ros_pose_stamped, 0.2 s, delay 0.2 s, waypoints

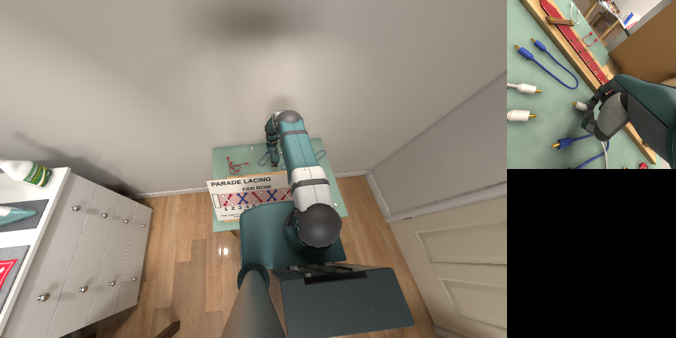R 510 -6 16, -1 9 -100, -99 -13 0, 0, tips 18 35 106, 20 48 107, 7 43 68. Base. Head -6 63. Camera 3 167 965, 45 -4 -89, -10 -100 0
pose: {position: {x: 0.5100, y: -0.0064, z: 0.0156}, orientation: {x: -0.752, y: 0.658, z: 0.036, w: 0.032}}
gripper: {position: 0.0000}
thumb: {thumb_x: 0.0177, thumb_y: 0.0349, thumb_z: 0.1064}
index: {index_x: 0.0204, index_y: 0.0483, index_z: 0.1069}
middle: {middle_x: 0.0065, middle_y: 0.0435, middle_z: 0.0677}
base: {forward: 0.0000, left: 0.0000, turn_left: 0.000}
head: {pan: -0.098, tilt: 1.101}

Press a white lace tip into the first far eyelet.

pose: {position: {x: 0.5103, y: -0.0060, z: 0.0293}, orientation: {x: -0.753, y: 0.656, z: 0.035, w: 0.031}}
thumb: {thumb_x: 0.0187, thumb_y: 0.0429, thumb_z: 0.1031}
index: {index_x: 0.0214, index_y: 0.0413, index_z: 0.1019}
middle: {middle_x: 0.0065, middle_y: 0.0435, middle_z: 0.0637}
base: {forward: -0.0001, left: 0.0000, turn_left: 0.001}
